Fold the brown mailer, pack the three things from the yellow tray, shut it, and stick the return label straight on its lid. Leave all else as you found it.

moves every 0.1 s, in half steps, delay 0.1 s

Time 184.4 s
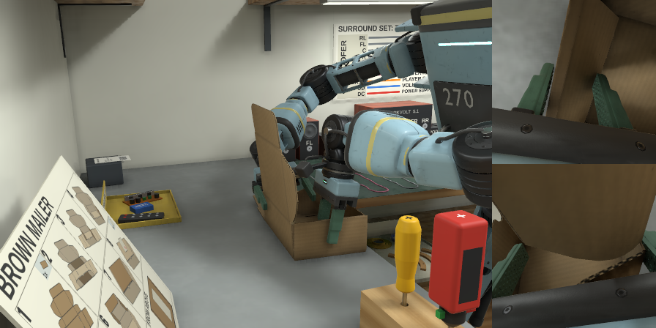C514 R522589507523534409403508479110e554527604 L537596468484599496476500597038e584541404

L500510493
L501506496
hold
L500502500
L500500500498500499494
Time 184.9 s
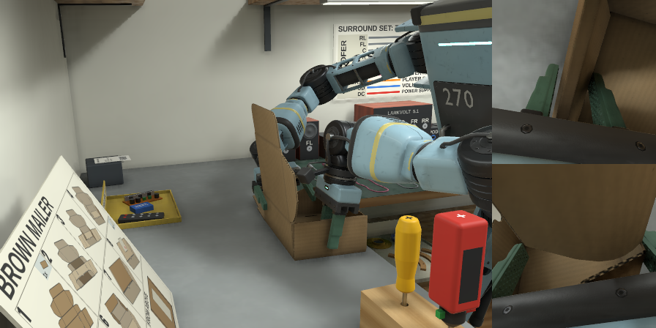C514 R522589507523534409403508479110e554527604 L538598467483598496476500597035e586543402

hold
L498500499
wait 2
L498500496
L499500494499500502493
L502500491
L503502490500500500487
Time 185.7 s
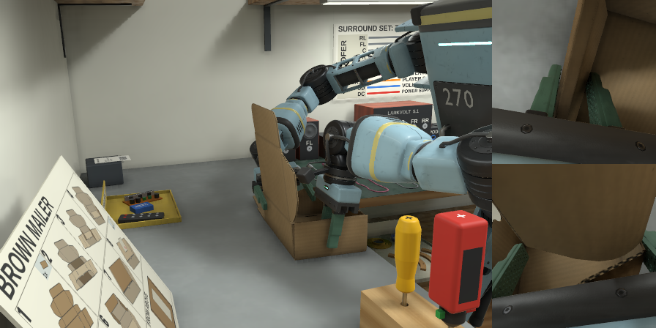C514 R522589507523534409403508479110e554527604 L538597467483598496476500597029e586542402

L503504490
L502504491
L500504493
L500502493494500498490
hold
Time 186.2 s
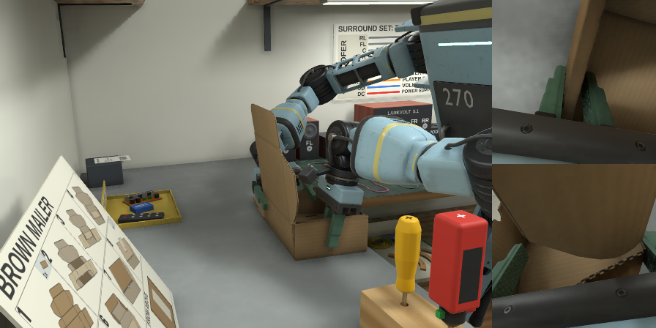C514 R522589507523534409403508479110e554528604 L538597466483598498477498597019e587543400

hold
L500504497496498499495
L500504497498498499494
L498504499498500499495
L498504499498500499495
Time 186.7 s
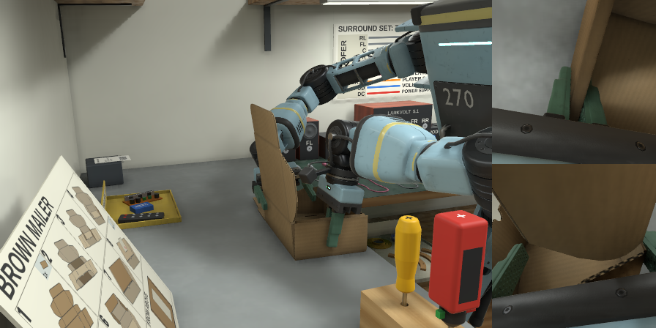C514 R522589508523534409403508478110e554528604 L538597465483598496477500597009e587542400

hold
hold
L499506502
L499508502
L499510502
L498514499
hold
L498516499
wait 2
L500516500500498500514
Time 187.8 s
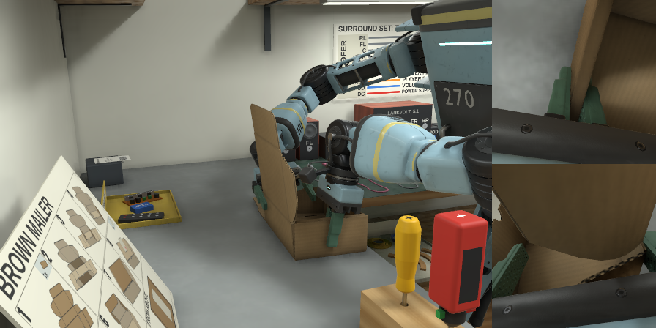C514 R522589508523534409403508478110e554528604 L538597465483598495477501597009e586542401

L499516502
L498506503500500500493
hold
L500500500
L500504500
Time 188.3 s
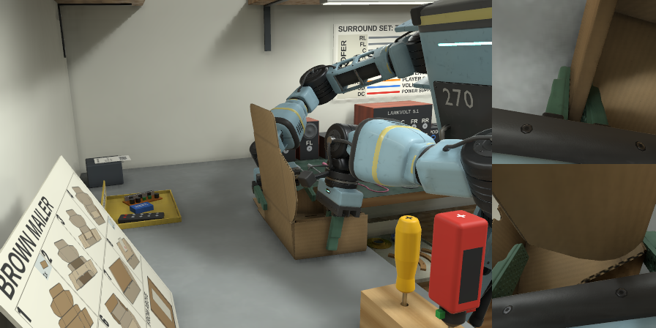C514 R522589508523534409403508478110e554528604 L538599465483598495477501597011e587543401

hold
hold
L499502502
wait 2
L497502500497498508500
L496500499497498515500
L494500498496500519500
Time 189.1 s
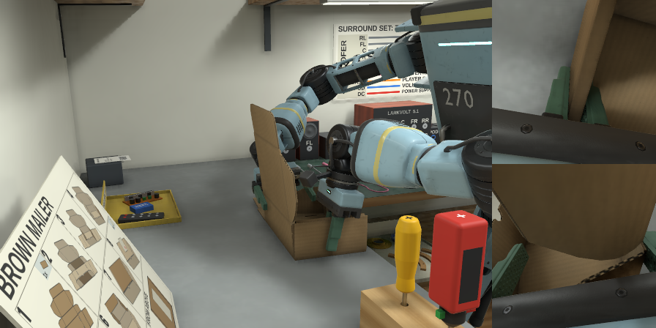C514 R522589508523534409403508478110e554528604 L538599465480598495476500597011e587543401

L492500497493500522500e503498492
L492500497493500522500
L495500496495500521500
L498504496497498515500
L498508496497498508500
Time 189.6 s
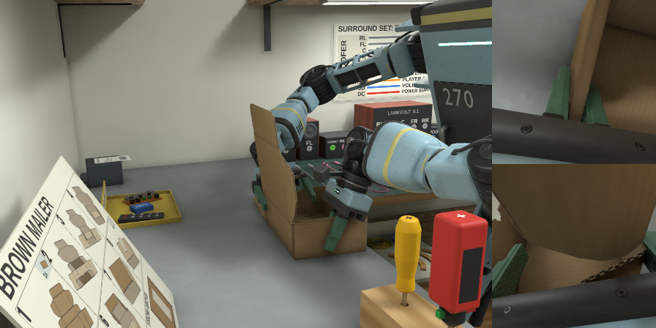C514 R522589508523534409403508478110e554528604 L537599465461592491477500597011e588544399

L500510497
L500512497
L500514497
L500514497
L500514497
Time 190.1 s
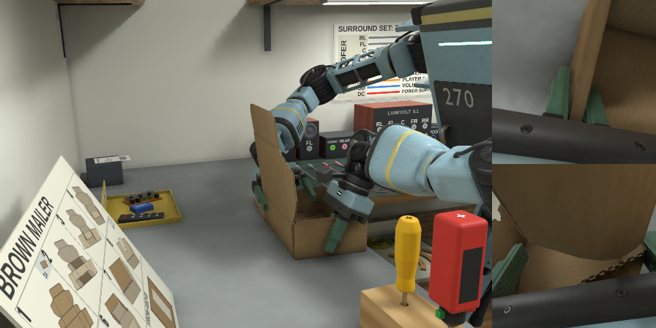C514 R522589508523534409403508478110e554528604 L536600465459591490477500597011e589545399

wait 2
L500514497497500500497
hold
L498514499
L498514499499498502497
hold
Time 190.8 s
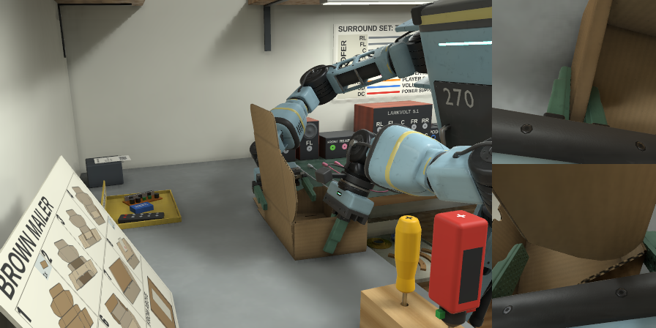C514 R522589508523534409403508478110e554528604 L536600465460591490477500597009e589545399

hold
hold
L498516499
L498518499
L498522499
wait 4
R500506500500500503497
R502506501
hold
hold
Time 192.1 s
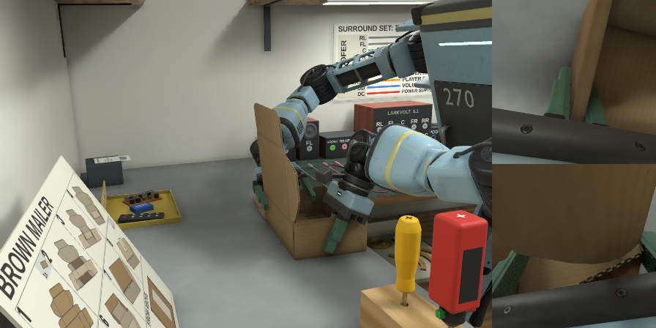C514 R522589508523535409403507478107e554527604 L536600465460591490477500597009e589545399

R502506501
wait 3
R502504501
R500502503 L497518500
R496498505499500502503 L496516502
R494490515 L496512502
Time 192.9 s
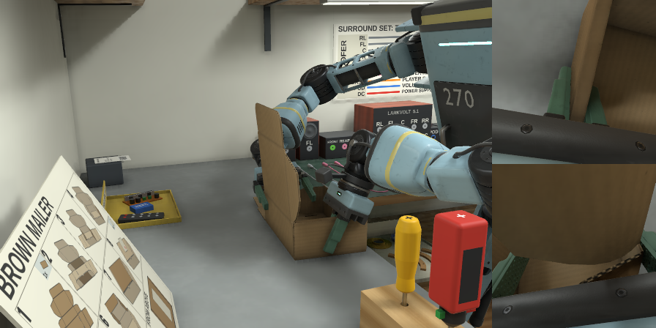C514 R522589508523535409403507479107e554527605 L536600465460591490477500597009e589545399

R490482530 L497510500
R484476553e512476524
R479474569
R479474572
R484474565500500500481
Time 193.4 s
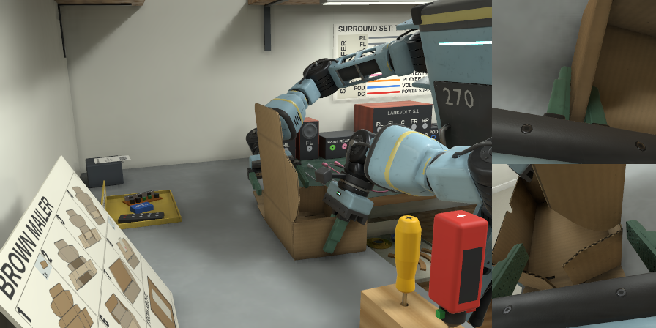C514 R519583521522535409403506479110e557523610 L536600465460591490477500597009e589545399

R496466549502504504500
R510458534505508506461
R524452525507510508500
R529448519507512508467
R527450507508514506500
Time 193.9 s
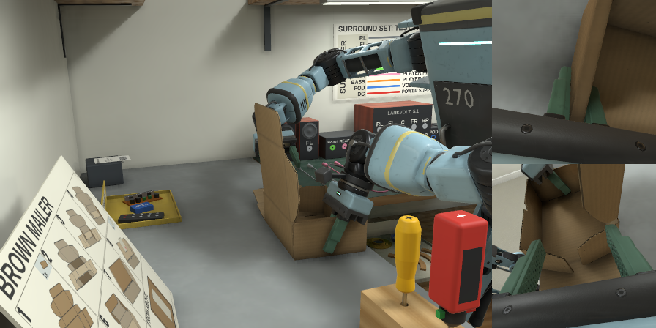C514 R521571532514539409401502485061e566515621 L536600465460591490477500597009e589545399

R523454492508514503468
R521458475507514500500
R520462465507514500480
R515470466504512501500
R509480472503508500500
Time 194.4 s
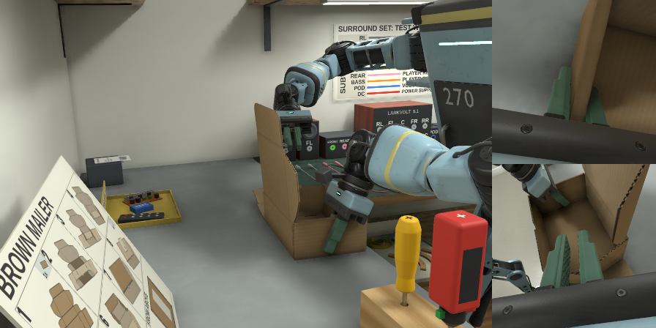C514 R527559527501546411400500499011e576508629 L536600465460591490477500597009e589545399

R503490482
hold
R500502500500500500500
R499502502
hold
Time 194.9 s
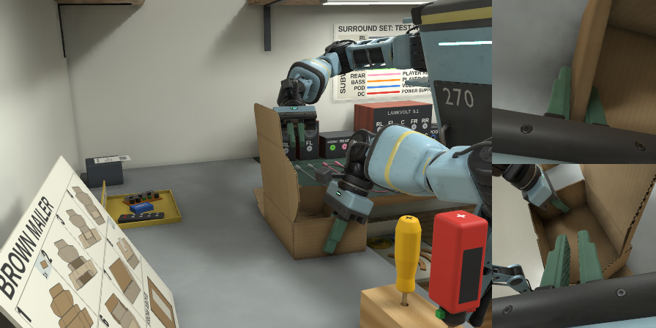C514 R528557524499547412400500501011e576508629 L536600465460591490477500597009e589545399

hold
L497512500
L499516502
L499518502
L499522502
L499526502
L499528502
L499530502
hold
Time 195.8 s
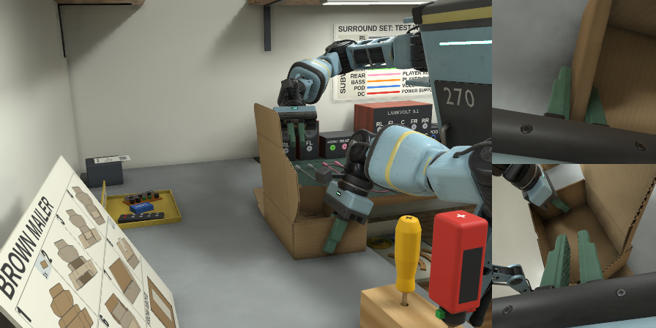C514 R529557524499547412400500501011e576508629 L536600465460591490477500597009e589545400

L499530502
hold
L499530502499500502500
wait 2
L499532502
L500534500
L500536500
L500538500
hold
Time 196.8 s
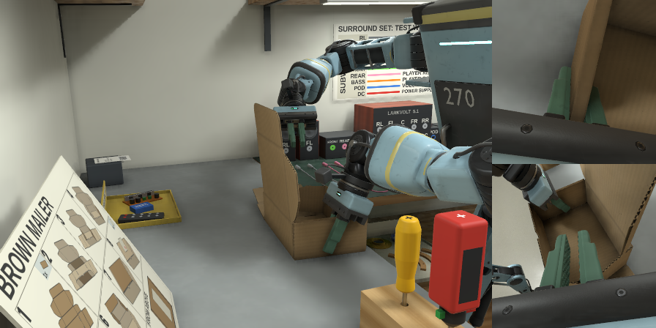C514 R529557524499547412400500501011e576508629 L536600465460591490477501597009e589545400

hold
hold
hold
hold
hold
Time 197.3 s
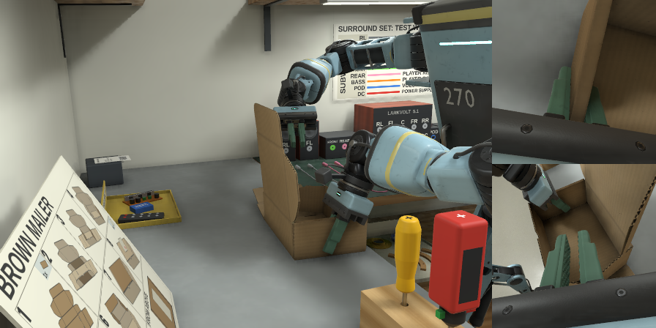C514 R529557524499547412400500501011e576508629 L536600465459591490477501597009e589545400

L499530502
L499524502e499504502
L499514502
L500508500
L499500502
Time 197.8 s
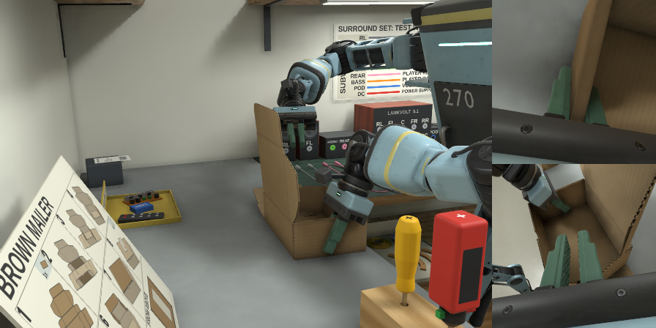C514 R528557524499547412400500501011e576508629 L536600465459591490477501597009e588545399

L499496502
L499492502
L500492500
hold
hold
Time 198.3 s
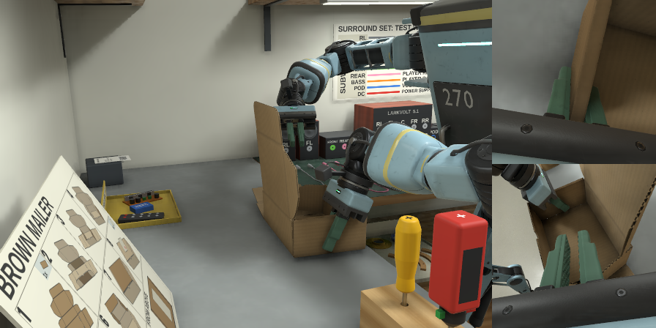C514 R528557524499547412400500501011e576508629 L536599465459591489477501597009e588544399

hold
hold
hold
L502504501
hold
hold
L500502500
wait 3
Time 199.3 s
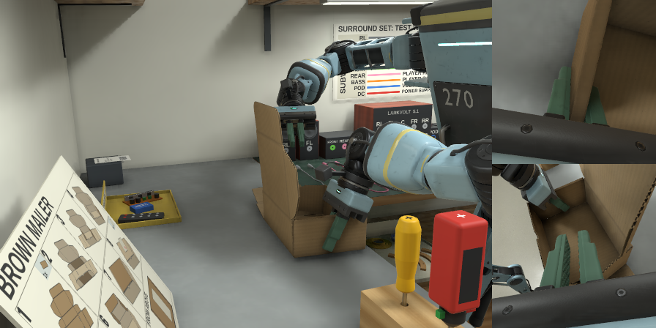C514 R528557524499547412400500501011e576508629 L536599465459591489477501597009e588544400

hold
Re504512501
hold
Re506516502
hold
Re506518502
